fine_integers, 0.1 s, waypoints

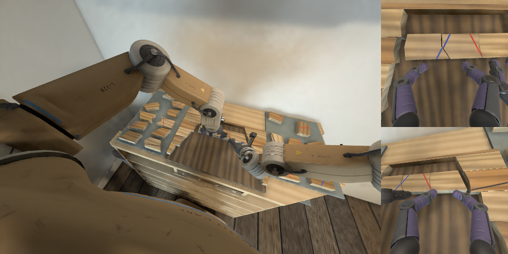R 502 -35 55, 74 22 -63, 12 -97 -20, 32, tips 0 -24 146, 0 25 146. L 487 95 59, 38 -2 -92, 12 -99 7, 71, tips 0 44 146, 0 -43 147. Base. Camera 87 33 605, 57 27 -78, 43 -90 0
50191,-3484,5508,-26473,-351,-12119,3192,0,-2358,14601,0,2494,14644,48681,9471,5889,30277,2019,5963,7063,0,4440,14637,0,-4283,14671,0,0,0

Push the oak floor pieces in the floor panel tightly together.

50340,-3475,3975,-26545,-335,-12232,2018,0,-1904,14598,0,1757,14640,48920,9586,4387,30257,2160,5893,7081,0,4424,14637,0,-4318,14672,1,-8,0
